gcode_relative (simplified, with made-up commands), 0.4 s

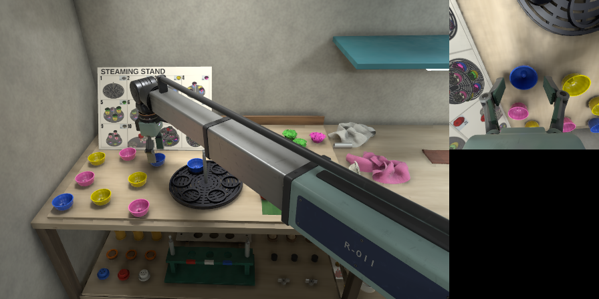R 862 -461 857, -1 0 -100, -25 97 0, 73. Base. Camera 272 268 1456, 35 -76 -55, -91 -40 -3

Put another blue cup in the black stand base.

G91 G1 X0.4 Y-0.9 Z-8.5
